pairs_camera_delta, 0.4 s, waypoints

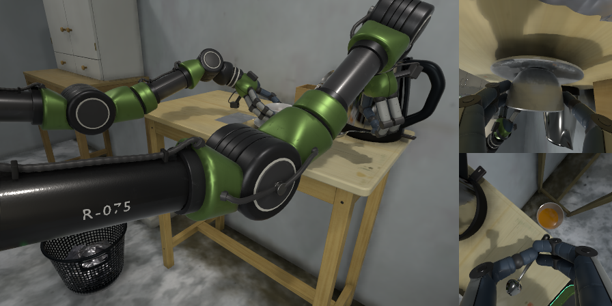R 320 -44 609, 27 87 42, 9 41 -91, 0, tips 0 -6 129, 12 5 130, -12 7 131. L 133 -122 824, 71 68 -19, 53 -34 77, 80, tips 0 49 145, 12 -45 147, -12 -49 147. Camera 1030, 2 -91 -42

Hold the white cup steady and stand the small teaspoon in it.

R: position x=-28 y=-77 z=+58 rotation rx=+1.3 ry=-6.5 rz=-14.3 thumb thumb_x=+0 thumb_y=+2 thumb_z=-1 index index_x=+0 index_y=-1 index_z=-1 middle middle_x=+0 middle_y=-2 middle_z=-1 | L: position x=+0 y=+0 z=+0 rotation rx=+0.0 ry=+0.0 rz=-0.1 grip=-15 thumb thumb_x=+0 thumb_y=-6 thumb_z=+0 index index_x=+0 index_y=+7 index_z=+0 middle middle_x=+0 middle_y=+5 middle_z=+0
